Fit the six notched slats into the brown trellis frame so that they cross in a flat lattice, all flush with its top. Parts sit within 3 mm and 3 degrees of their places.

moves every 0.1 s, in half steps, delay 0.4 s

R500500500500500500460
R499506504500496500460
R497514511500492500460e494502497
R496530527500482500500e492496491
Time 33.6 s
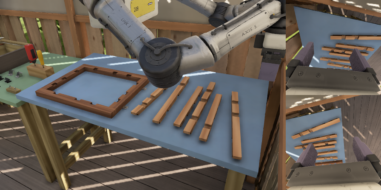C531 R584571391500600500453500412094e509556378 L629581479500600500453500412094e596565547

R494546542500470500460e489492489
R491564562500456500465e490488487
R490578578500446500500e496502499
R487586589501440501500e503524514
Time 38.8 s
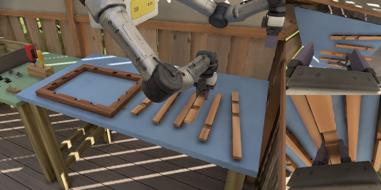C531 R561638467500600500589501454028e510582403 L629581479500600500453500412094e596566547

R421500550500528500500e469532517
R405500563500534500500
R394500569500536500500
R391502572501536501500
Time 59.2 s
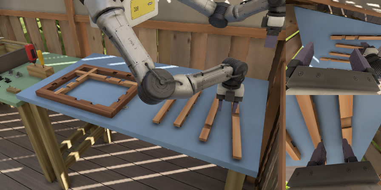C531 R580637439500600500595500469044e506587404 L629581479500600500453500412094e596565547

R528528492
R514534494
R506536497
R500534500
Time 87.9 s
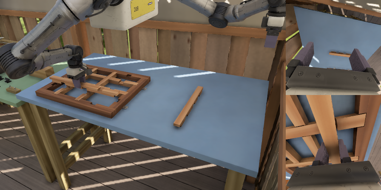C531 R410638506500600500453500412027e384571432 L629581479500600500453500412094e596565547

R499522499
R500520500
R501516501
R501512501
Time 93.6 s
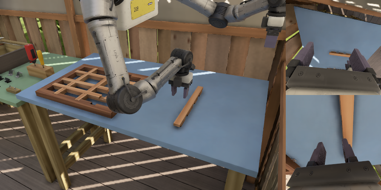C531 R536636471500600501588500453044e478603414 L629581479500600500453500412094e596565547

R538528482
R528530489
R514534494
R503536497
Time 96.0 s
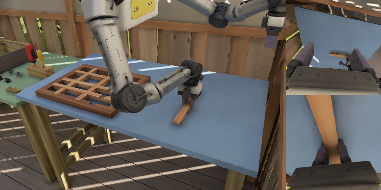C531 R546644466500600500588500453027e483602413 L629581479500600500453500412094e596565547

hold
hold
R494500503500494500500
R487500507500488500500
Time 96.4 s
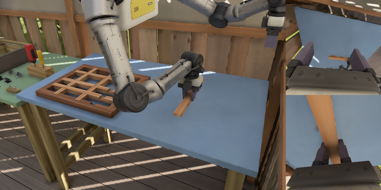C531 R546638466500600500588500453027e484601413 L629581479500600500453500412094e596565547

R476500513500476500500
R465500518500466500500
R450498527500452500500
R442498532501442501500
R436500535501438501500
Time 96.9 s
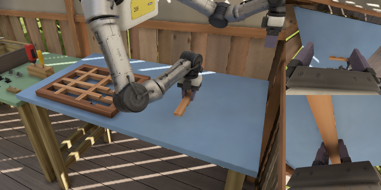C531 R544638467500600500591500458027e483601412 L629581479500600500453500412094e596565547

R436502535500436500500
R433502535500436500500
R433502535500436500500
R433500535501436501500
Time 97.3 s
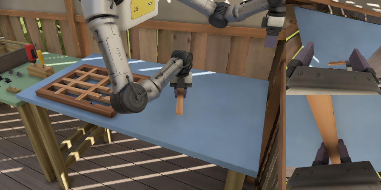C531 R533638473500600500600500495027e482600408 L629581479500600500453500412094e596565547

R436498535501436501500
R435498536500436500500
R435498536500436500500
R435496536499436501500
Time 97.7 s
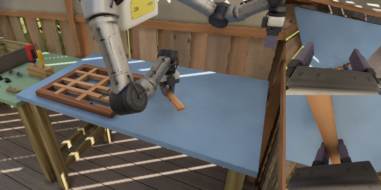C531 R518638480500600500591500542027e483599407 L629581479500600500453500412094e596565547

R435498536499436501500
R435498536501436501500
R436496535501436501500
R438498534500436500500
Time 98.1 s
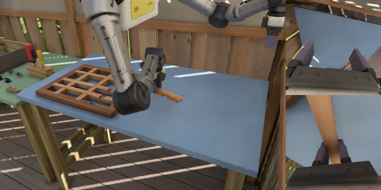C531 R504638488500600500561500579027e487598409 L629581479500600500453500412094e596565547

R436500535500436500500
R433502535499436501500
R433502535500436503500
R436502535500436503500
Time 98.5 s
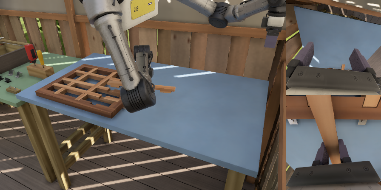C531 R490637495500600500517500599027e493599415 L629581479500600500453500412094e596565547

R436502535500436500500
R436500535500436500500
R436498535501438501500e512506572
R440498534499442501500e507506569
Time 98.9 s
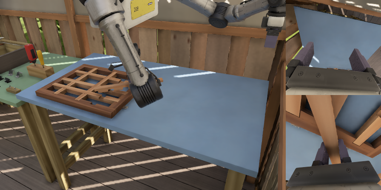C531 R476638503500600500469500595027e500600427 L629581479500600500453500412094e596565547

R445500529499448501500e490510558
R456500524500458500500e473514535
R469500517500470500500e466516517
R483498508501484501500e473514504
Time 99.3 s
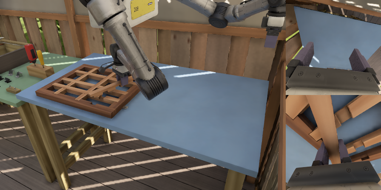C531 R463638510501600500429500570027e503601442 L629581479500600500453500412094e596565547

R493500504501494501500e480510497
Re487506496
hold
hold
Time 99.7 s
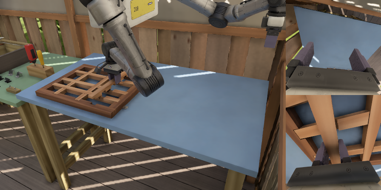C531 R454638515501600499412501548027e497604447 L629581479500600500453500412094e596565547

R501508499499500499500
R501518499
R500526500
R501528501
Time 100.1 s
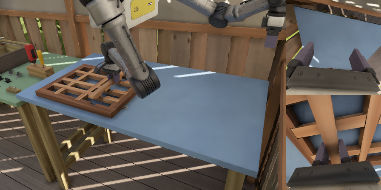C531 R454638515500600500412500547027e496605446 L629581479500600500453500412094e596566547

R501526501e490502490
R500520500e482506487
R500516500e479508487
R500514500e479508487
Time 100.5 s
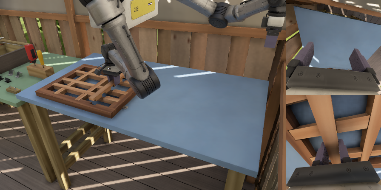C531 R454642515501600499412501547027e496605446 L629581479500600500453500412094e596566547

R500514500e480506489
R500514500e480506489
R500514500e480506489
R500510500e480504491
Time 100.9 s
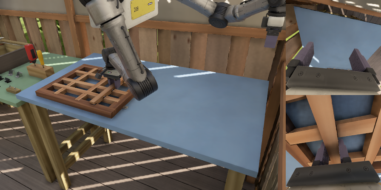C531 R454647515501600499412501547027e492607443 L629581479500600500453500412094e596566547

R500506500e487502493
hold
hold
R500506500500500500517
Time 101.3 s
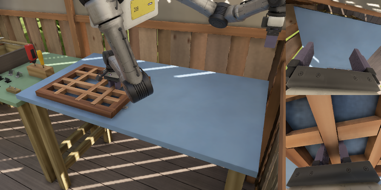C531 R454650515501600499412501547027e487608441 L629581479500600500453500412094e596565547

hold
hold
hold
hold
hold
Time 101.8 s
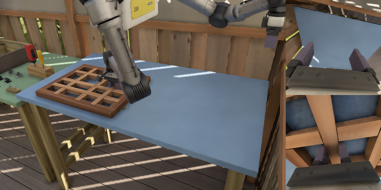C531 R454650515500600500412500547027e487608441 L629581479500600500453500412094e596565547

R500492500
R500482500
R500468500
R500450500
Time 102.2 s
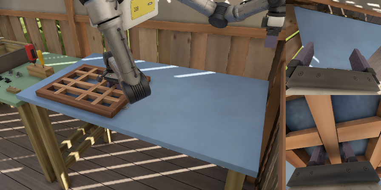C531 R454650515500600500412500547044e487608441 L629581479500600500453500412094e596565547

R500434500
R500426503
R500424503
R500426503e521496538
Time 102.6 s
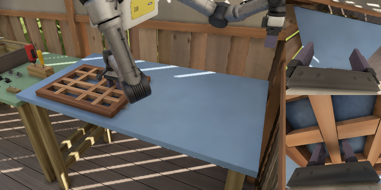C531 R454645515500600500412501547044e488608441 L629581479500600500453500412094e596565547

R500438500e563478553
R501462499e565474546
Re532486521
hold
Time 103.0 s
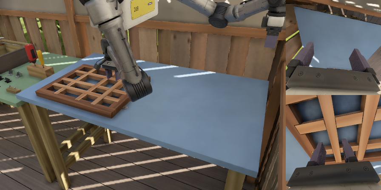C531 R454629515500600500412500547044e490607447 L629581479500600500453500412094e596565547

hold
hold
hold
hold
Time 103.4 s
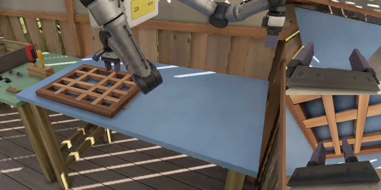C531 R454622515501600500412501547044e498604453 L629581479500600500453500412094e596566547

hold
hold
hold
hold
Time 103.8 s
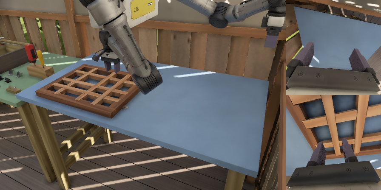C531 R454623515500600500412501547044e498604453 L629581479500600500453500412094e596566547

hold
hold
hold
hold
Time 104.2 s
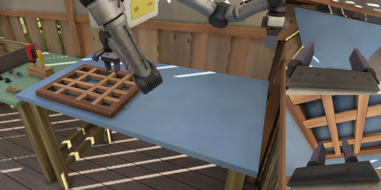C531 R454623515500600500412501547044e498604453 L629581479500600500453500412094e596566547

hold
hold
hold
hold
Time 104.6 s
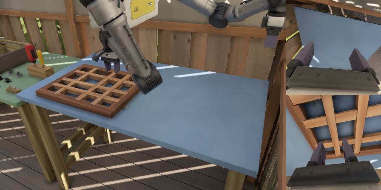C531 R454623515500600500412501547044e498604453 L629581479500600500453500412094e596566547

done
